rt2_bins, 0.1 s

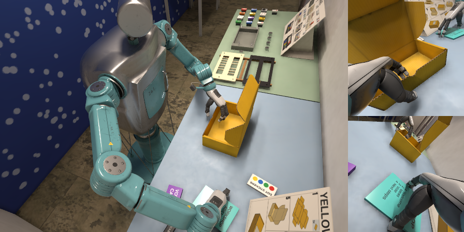R 546 -362 791, 1 2 -100, 29 96 3, 96, tips 15 -16 122, 21 105 124, 4 112 124. L 431 34 830, -7 -33 -94, -98 19 0, 50, tips 15 -14 124, 21 -79 125, 4 -79 125. Base. Camera 577 -598 1590, -33 57 -75, 91 39 -11

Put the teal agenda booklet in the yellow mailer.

0 128 128 129 128 128 128 14 128 127 127 128 129 127 128 128 128 128 128 128 128 128 128 123 128 128 128 128 128 128 128 128 128 128 128 128
